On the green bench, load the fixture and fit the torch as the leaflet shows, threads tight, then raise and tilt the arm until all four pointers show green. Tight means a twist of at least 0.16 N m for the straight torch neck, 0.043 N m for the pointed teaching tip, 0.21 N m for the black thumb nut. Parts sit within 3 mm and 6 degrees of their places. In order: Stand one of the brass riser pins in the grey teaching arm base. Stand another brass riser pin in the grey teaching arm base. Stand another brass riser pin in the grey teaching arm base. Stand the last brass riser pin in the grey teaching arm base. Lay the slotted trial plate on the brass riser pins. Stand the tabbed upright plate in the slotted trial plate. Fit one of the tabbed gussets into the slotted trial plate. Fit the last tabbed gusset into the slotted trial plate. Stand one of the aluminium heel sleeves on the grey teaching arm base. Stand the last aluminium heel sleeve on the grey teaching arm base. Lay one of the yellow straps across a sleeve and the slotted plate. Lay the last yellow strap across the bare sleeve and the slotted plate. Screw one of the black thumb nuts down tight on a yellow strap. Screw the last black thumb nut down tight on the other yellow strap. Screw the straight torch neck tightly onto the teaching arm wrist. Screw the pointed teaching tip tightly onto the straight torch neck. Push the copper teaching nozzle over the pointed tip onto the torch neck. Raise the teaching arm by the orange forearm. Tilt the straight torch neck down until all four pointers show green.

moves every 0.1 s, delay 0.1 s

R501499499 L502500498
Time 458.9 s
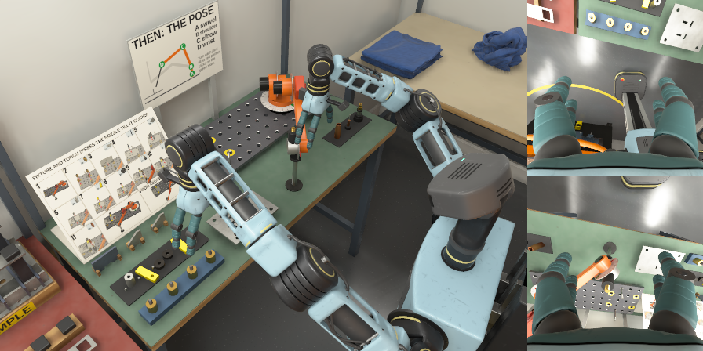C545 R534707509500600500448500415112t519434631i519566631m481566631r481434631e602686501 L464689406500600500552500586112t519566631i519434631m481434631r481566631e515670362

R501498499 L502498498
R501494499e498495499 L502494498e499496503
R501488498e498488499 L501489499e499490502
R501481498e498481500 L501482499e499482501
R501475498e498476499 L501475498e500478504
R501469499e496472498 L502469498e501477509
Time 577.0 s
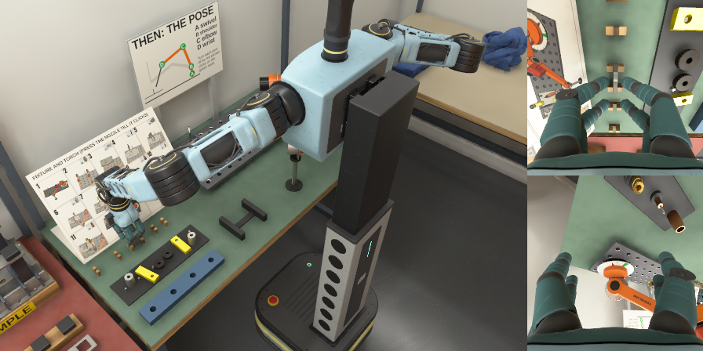C545 R577734620451587506488500401112t519434631i519566631m481566631r481434631e647675555 L399766460500600500574500433015t519515631i519484632m481484631r481516631e449669422

hold
hold
hold
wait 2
Lt500495500i500506499m500505500r500495500
hold
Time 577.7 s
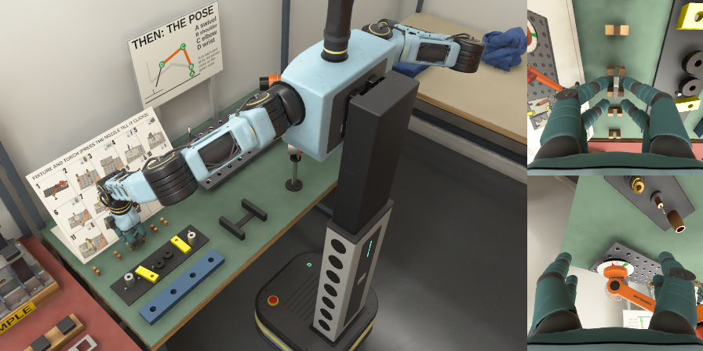C545 R577734620451587506488500401112t519434631i519566631m481566631r481434631e647675555 L399769461500600500574500433015t519515631i519484632m481484631r481516631e449670423

L500499499t500495500i500506500m500505500r500495500
Lt500495500i500505500m500505500r500495500
Lt500495500i500505500m500505500r500495500
Lt500500499i500501500m500505500r500495500
Lt500501499i500500499m500505500r500495500
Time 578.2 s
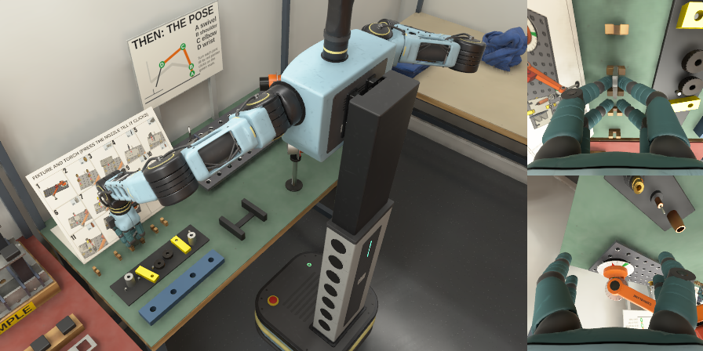C545 R577734620450587506488500401112t519434631i519566631m481566631r481434631e647675555 L399769460500600500574500433003t519509632i519490632m481491631r481509631e449670423

Lt500490495i500516492m500513493r500487493
Lt500480490i500529483m500525483r500475483
Lt500474485i500537474m500534474r500466474
L501500500m500532475r500468475
L501497500
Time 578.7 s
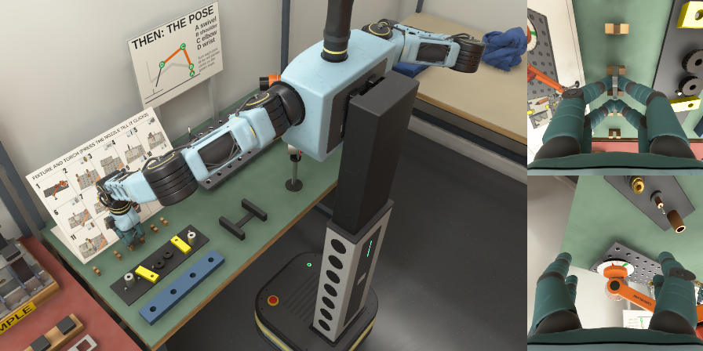C545 R577734620451587506488500401112t519434631i519566631m481566631r481434631e647675555 L399769460500600500574500433000t519508630i519492631m481495630r481505630e449670423

L501483500
L502466502
L509456515
L517454531
L526461548
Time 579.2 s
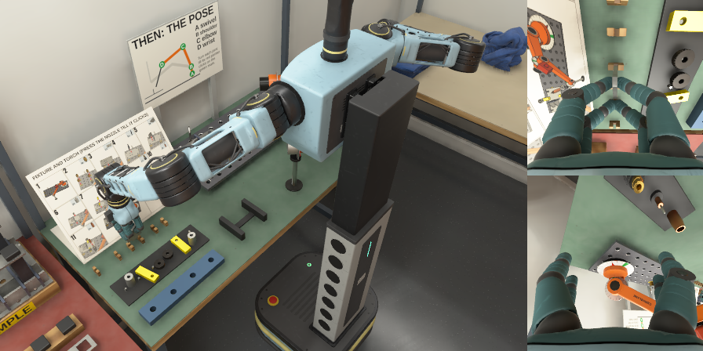C545 R577734620451587506488500401112t519434631i519566631m481566631r481434631e647675555 L400760461500600500574500433000t519508630i519492631m481495630r481505630e451667420

L531469559
L534476564
L535479566
L535480566
L536481567
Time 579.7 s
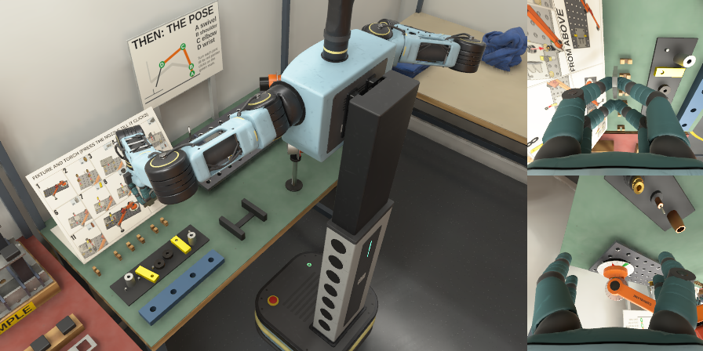C545 R577734620451587506488500401112t519434631i519566631m481566631r481434631e647675555 L412747485499600500574500433000t519507630i519492631m481495630r481505630e449668423

L536483567e473512537
L537485567
L536486567
L536488567
L536490566
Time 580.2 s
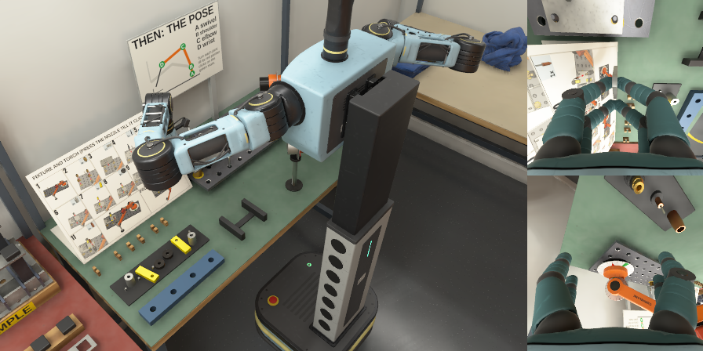C545 R577734620451587506488500401112t519434631i519566631m481566631r481434631e647675555 L427740514500600500574500433000t519507630i519492631m481495630r481505630e438673439

L535495562
L528509548e491511550
L519524531e496510533
L509533515e500512518
L503532504501501500500
